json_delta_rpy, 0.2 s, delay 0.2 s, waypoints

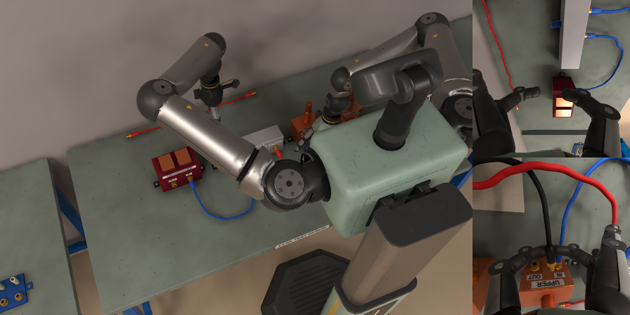R 395 -70 61, 1 16 -99, -19 97 15, 8, tips 0 -16 128, 23 89 140, 0 10 130, -23 78 145. L 549 265 222, 0 3 -100, -100 6 0, 30, tips 0 25 129, 23 -103 129, 0 -23 131, -23 -103 129. Base. Camera -351 479 1372, 52 -16 -84, -36 -93 -4

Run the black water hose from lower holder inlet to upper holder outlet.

{"right": {"position": {"x": 6.8, "y": -18.0, "z": -8.5}, "rotation": {"roll": 0.1, "pitch": -0.3, "yaw": -8.1}, "grip": 0.00, "thumb": {"thumb_x": 0.0, "thumb_y": 13.0, "thumb_z": -7.7}, "index": {"index_x": 0.0, "index_y": 0.9, "index_z": -0.4}, "middle": {"middle_x": 0.0, "middle_y": -20.5, "middle_z": -13.7}, "ring": {"ring_x": 0.0, "ring_y": -0.4, "ring_z": 0.2}}, "left": {"position": {"x": 0.4, "y": 0.2, "z": 0.1}, "rotation": {"roll": 0.0, "pitch": -0.1, "yaw": -0.2}, "grip": 0.23, "thumb": {"thumb_x": 0.0, "thumb_y": 0.5, "thumb_z": 0.1}, "index": {"index_x": 0.0, "index_y": -0.3, "index_z": -0.2}, "middle": {"middle_x": 0.0, "middle_y": -0.1, "middle_z": -0.1}, "ring": {"ring_x": 0.0, "ring_y": 0.4, "ring_z": 0.4}}, "base": {"forward": -0.2, "left": 0.0, "turn_left": 0.0}}
